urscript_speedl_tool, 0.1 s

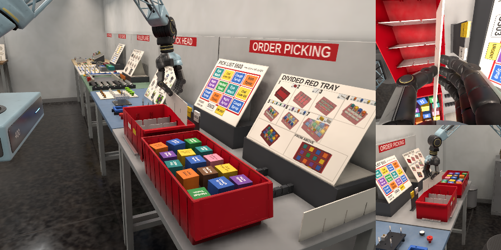R -64 249 1243, 14 99 3, 94 -14 30, 0, tips 0 -12 175, 30 8 178, 0 8 177, -30 8 178. Base. Camera 508, 1 31 95, 100 -2 0

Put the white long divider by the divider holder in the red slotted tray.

speedl(in_tool([0.213, -0.091, -0.008, 0.00, -0.01, 0.05]), a=5)
rq_move(255)
set_thumb([0.000, 0.000, 0.000])
set_index([0.000, 0.000, 0.000])
set_middle([0.000, 0.000, 0.000])
set_ring([0.000, 0.000, 0.000])
set_base([0.000, 0.000, 0.00])
